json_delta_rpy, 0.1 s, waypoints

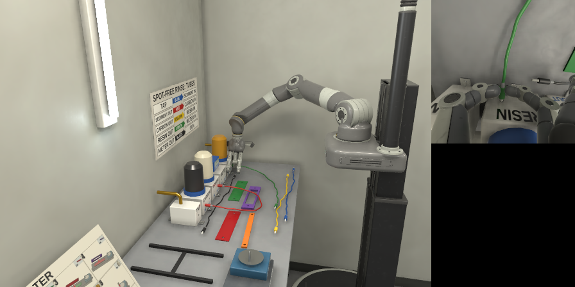R 651 -344 837, 6 1 -100, -9 100 0, 7, tips 0 -17 157, 30 126 155, 0 13 160, -30 128 154. Base. Camera 229 1478 1570, 27 -91 -30, -96 -28 -3

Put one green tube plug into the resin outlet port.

{"arm": {"position": {"x": 0.0, "y": -0.1, "z": -0.6}, "rotation": {"roll": -0.1, "pitch": 0.3, "yaw": -1.0}, "grip": 0.08, "thumb": {"thumb_x": 0.0, "thumb_y": -3.0, "thumb_z": 0.0}, "index": {"index_x": 0.0, "index_y": 0.1, "index_z": -0.1}, "middle": {"middle_x": 0.0, "middle_y": 3.0, "middle_z": 0.0}, "ring": {"ring_x": 0.0, "ring_y": 3.0, "ring_z": -3.0}}}
